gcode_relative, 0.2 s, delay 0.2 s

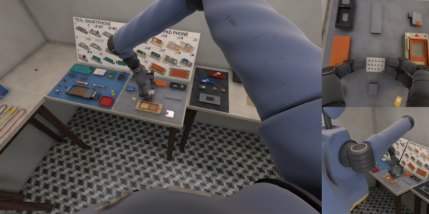R 759 13 818, -12 -38 -92, -95 31 -1, 48, tips 0 -36 159, 15 34 160, -15 34 160. Base. Head -4 54. Camera 131 -7 1533, 58 -4 -81, -6 -100 0

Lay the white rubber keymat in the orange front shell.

G91 G1 X0.2 Y-0.5 Z-0.8 A0.0 B0.0 C0.0 S45.9
M100 (thumb) 0.0 1.7 0.1
M100 (index) 0.0 -2.0 -0.2
M100 (middle) 0.0 -2.0 -0.2
